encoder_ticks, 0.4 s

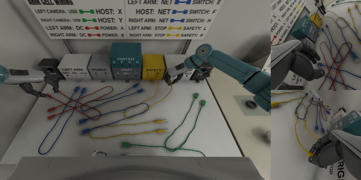R joints 67 40 -70 70 104 -68 -72, 522 -210 51, 2 0 -100, 0 100 0, 8, tips 15 34 124, 24 57 126, 6 57 125. L joints 5 52 22 120 83 -92 -29, 372 362 173, 0 0 -100, -64 77 0, 27, tips 15 -26 124, 24 -68 125, 6 -68 125. Torso joints 350. Base. Head 0 55. Camera 125 0 545, 57 0 -82, 0 -100 0
2806,2506,1253,2841,3236,1275,1224,8,15,34,124,24,57,126,6,57,125,2105,2642,2297,3417,2995,998,1717,27,15,-26,124,24,-68,125,6,-68,125,350,0,0,2048,2049,2677

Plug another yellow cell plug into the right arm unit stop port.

2813,2492,1254,2815,3236,1267,1222,0,18,55,116,21,45,121,5,48,120,2105,2641,2297,3417,2995,998,1717,28,15,-24,124,24,-68,125,6,-68,125,350,0,0,2048,2049,2677
